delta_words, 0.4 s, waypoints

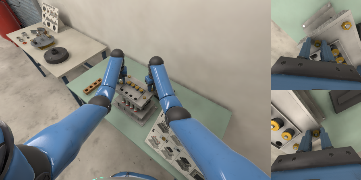R 112 678 541, 0 100 0, 91 0 41, 27. L -101 675 602, 0 100 0, 100 0 7, 30. Base. Camera 924, 0 79 62, 100 0 0

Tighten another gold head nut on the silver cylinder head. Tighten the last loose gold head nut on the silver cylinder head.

R up 1 ccw 7 L right 3 up 1 ccw 6 close 3 B500500499
